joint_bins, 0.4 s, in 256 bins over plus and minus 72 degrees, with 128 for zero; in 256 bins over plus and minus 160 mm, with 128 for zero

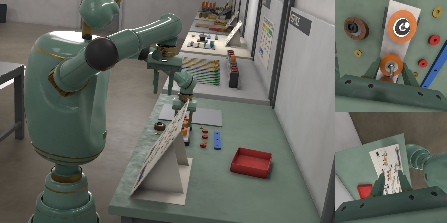R joints 139 52 -103 113 -101 123 -70, 384 -238 378, 0 1 -100, -100 4 0, 36. L joints 94 66 -108 101 109 -84 -31, 450 378 64, 0 0 -100, 100 -2 0, 55. Torso joints 347. Base. Camera 489 -1731 769, -5 95 -30, 99 8 9

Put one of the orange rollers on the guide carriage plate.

128 128 128 128 128 128 128 83 127 127 128 127 127 130 127 98 128 128 128 128
